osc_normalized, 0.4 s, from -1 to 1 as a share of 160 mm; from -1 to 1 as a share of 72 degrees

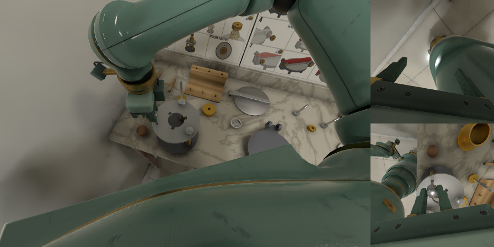R 341 20 1012, 0 0 -100, 97 -24 0, 24. L 118 235 468, 0 0 -100, 0 -100 0, 110. Base. Head -15 64. Camera 127 -16 1351, 42 -11 -90, -26 -97 0

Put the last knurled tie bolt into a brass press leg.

[0.001, -0.004, -0.055, 0.000, 0.000, 0.000, 0.71, 0.000, 0.000, 0.000, 0.000, 0.000, 0.000, -1.00, 0.000, 0.000, 0.000, 0.000, 0.000]
